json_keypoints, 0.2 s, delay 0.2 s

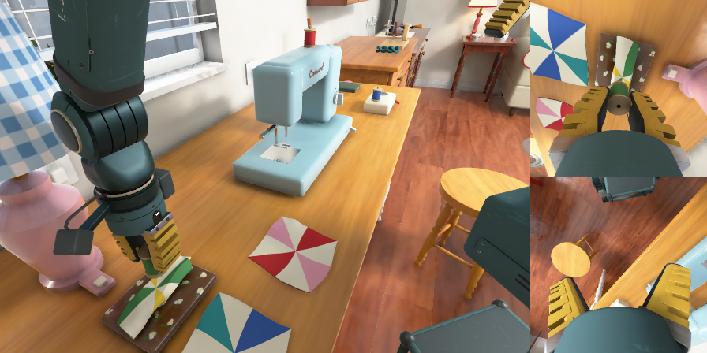R 419 -103 314, 0 0 -100, 0 100 0, 87. L 295 598 102, 0 0 -100, 65 76 0, 24. Camera -21 513 402, 81 -21 -54, -28 -96 -4
{"right": {"points": [419.2, -103.1, 434.0, 419.2, -156.6, 314.0, 419.2, -49.6, 314.0]}, "left": {"points": [295.0, 598.4, 221.5, 309.1, 614.6, 101.4, 280.3, 581.3, 101.6]}}

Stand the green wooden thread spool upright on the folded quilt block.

{"right": {"points": [419.2, -103.4, 434.0, 419.2, -156.9, 314.0, 419.2, -49.9, 313.9]}, "left": {"points": [292.5, 608.3, 213.5, 303.9, 621.8, 93.5, 280.7, 595.0, 93.5]}}
